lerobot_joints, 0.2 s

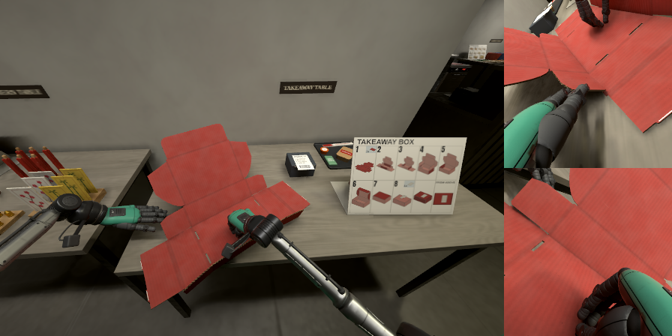R joints 15 16 -40 102 10 -55 14, 460 14 799, 13 8 -99, 85 51 15, 3, tips 15 39 124, 21 57 125, 4 57 125, -13 58 121, -27 60 110. L joints 27 51 -26 73 92 -68 -74, 482 350 800, 0 -1 -100, -41 91 -1, 30, tips 56 -104 75, 27 -143 97, 4 -153 102, -18 -145 97, -40 -124 85. Torso joints 300. Base. Head -5 35. Camera 116 -8 1367, 77 -7 -63, -9 -100 1
{"right_j1.pos": 15.2, "right_j2.pos": 15.9, "right_j3.pos": -40.4, "right_j4.pos": 102.2, "right_j5.pos": 9.7, "right_j6.pos": -55.2, "right_j7.pos": 14.2, "right_grip.pos": 3, "right_thumb_x.pos": 15.2, "right_thumb_y.pos": 39.0, "right_thumb_z.pos": 123.8, "right_index_x.pos": 20.8, "right_index_y.pos": 57.0, "right_index_z.pos": 125.3, "right_middle_x.pos": 4.1, "right_middle_y.pos": 56.8, "right_middle_z.pos": 125.3, "right_ring_x.pos": -12.6, "right_ring_y.pos": 57.9, "right_ring_z.pos": 121.4, "right_little_x.pos": -27.5, "right_little_y.pos": 59.6, "right_little_z.pos": 109.7, "left_j1.pos": 27.2, "left_j2.pos": 51.3, "left_j3.pos": -26.4, "left_j4.pos": 72.8, "left_j5.pos": 92.1, "left_j6.pos": -68.0, "left_j7.pos": -73.5, "left_grip.pos": 31, "left_thumb_x.pos": 55.9, "left_thumb_y.pos": -103.8, "left_thumb_z.pos": 74.5, "left_index_x.pos": 26.8, "left_index_y.pos": -143.5, "left_index_z.pos": 96.8, "left_middle_x.pos": 4.1, "left_middle_y.pos": -153.3, "left_middle_z.pos": 101.8, "left_ring_x.pos": -17.5, "left_ring_y.pos": -144.9, "left_ring_z.pos": 97.4, "left_little_x.pos": -39.6, "left_little_y.pos": -123.7, "left_little_z.pos": 84.6, "t1.pos": 300.2, "forward.pos": 0.0, "left.pos": 0.0, "turn_left.pos": 0.0, "pan.pos": -4.9, "tilt.pos": 35.1}

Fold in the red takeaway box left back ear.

{"right_j1.pos": 14.8, "right_j2.pos": 15.8, "right_j3.pos": -40.7, "right_j4.pos": 100.4, "right_j5.pos": 9.3, "right_j6.pos": -54.0, "right_j7.pos": 14.2, "right_grip.pos": 21, "right_thumb_x.pos": 15.2, "right_thumb_y.pos": 21.1, "right_thumb_z.pos": 126.8, "right_index_x.pos": 20.7, "right_index_y.pos": 56.5, "right_index_z.pos": 125.5, "right_middle_x.pos": 4.1, "right_middle_y.pos": 56.8, "right_middle_z.pos": 125.8, "right_ring_x.pos": -12.8, "right_ring_y.pos": 58.0, "right_ring_z.pos": 121.4, "right_little_x.pos": -27.5, "right_little_y.pos": 59.5, "right_little_z.pos": 109.7, "left_j1.pos": 27.9, "left_j2.pos": 51.0, "left_j3.pos": -26.7, "left_j4.pos": 72.0, "left_j5.pos": 91.9, "left_j6.pos": -68.6, "left_j7.pos": -73.5, "left_grip.pos": 31, "left_thumb_x.pos": 56.0, "left_thumb_y.pos": -103.7, "left_thumb_z.pos": 74.5, "left_index_x.pos": 26.5, "left_index_y.pos": -143.3, "left_index_z.pos": 96.3, "left_middle_x.pos": 4.1, "left_middle_y.pos": -153.1, "left_middle_z.pos": 102.3, "left_ring_x.pos": -17.6, "left_ring_y.pos": -145.1, "left_ring_z.pos": 97.2, "left_little_x.pos": -39.7, "left_little_y.pos": -124.3, "left_little_z.pos": 84.2, "t1.pos": 299.6, "forward.pos": 0.0, "left.pos": 0.0, "turn_left.pos": 0.0, "pan.pos": -4.9, "tilt.pos": 35.1}
